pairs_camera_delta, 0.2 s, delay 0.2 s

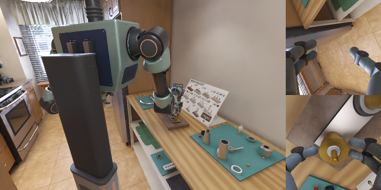R 255 166 1077, 3 90 43, 56 -37 74, 52, tips 0 -35 132, 12 34 133, -12 34 133. L -291 35 1223, 21 41 89, -19 91 -37, 60, tips 0 39 145, 12 -38 147, -12 -38 146. Base. Camera 1498, -5 -93 -37

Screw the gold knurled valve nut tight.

R: position x=+1 y=+0 z=+1 rotation rx=-1.3 ry=-43.7 rz=-20.5 thumb thumb_x=+0 thumb_y=+0 thumb_z=+0 index index_x=+0 index_y=+0 index_z=+0 middle middle_x=+0 middle_y=+0 middle_z=+0 | L: position x=+0 y=+0 z=+0 rotation rx=+0.0 ry=+0.0 rz=+0.1 thumb thumb_x=+0 thumb_y=+0 thumb_z=+0 index index_x=+0 index_y=+0 index_z=+0 middle middle_x=+0 middle_y=+0 middle_z=+0 | base forward=+0 left=+0 turn_left=+0.0
